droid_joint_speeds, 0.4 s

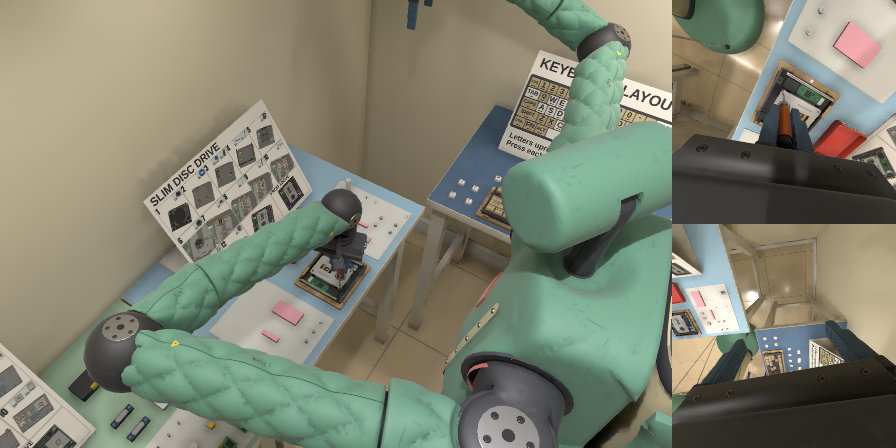R joints -27 88 54 104 95 -117 14, 544 -718 1225, 0 0 -100, 0 -100 0, 110. L joints 91 14 -104 123 -97 78 29, 485 -138 898, 0 -1 -100, 99 16 0, 15. Torso joints 666. Camera 174 535 1978, 27 -57 -78, -90 -44 0

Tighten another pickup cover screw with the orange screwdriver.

[0.00, 0.01, 0.00, 0.00, 0.01, -0.01, 0.00, 0.00, 0.10, -0.01, -0.07, 0.01, 0.05, -0.10, -1.91, 0.92, -0.005]
